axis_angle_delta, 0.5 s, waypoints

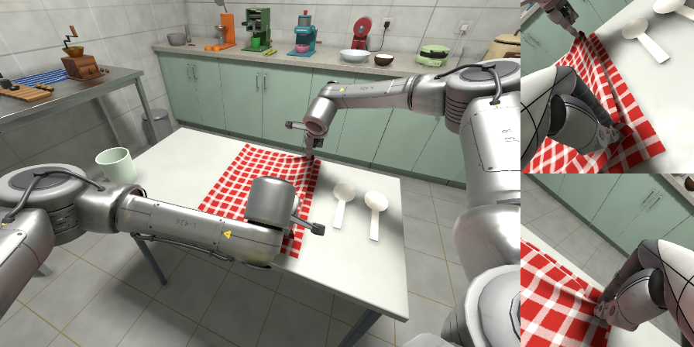R 719 -462 55, 0 0 -100, 76 -65 0, 0, tips 17 41 134, 18 56 136, 7 48 68, -11 47 60. L 442 -225 58, 0 1 -100, -76 65 0, 0, tips 17 -44 134, 18 -58 136, 7 -49 68, -11 -47 60. Head -21 39. Camera 136 -34 534, 72 -28 -63, -36 -93 0

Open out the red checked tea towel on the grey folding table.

right position: -1.4 -1.7 -2.8; gripper: 0.1; thumb: 0.6 4.3 -2.5; index: 1.0 -4.4 -2.9; middle: 0.0 0.0 0.0; ring: -0.1 -0.1 0.1
left position: -1.5 -1.6 -3.2; rotation: -0.95 -0.15 -0.29 0.2; thumb: 0.6 -4.3 -2.5; index: 0.9 4.4 -2.8; middle: 0.0 0.1 0.1; ring: 0.0 0.0 0.0
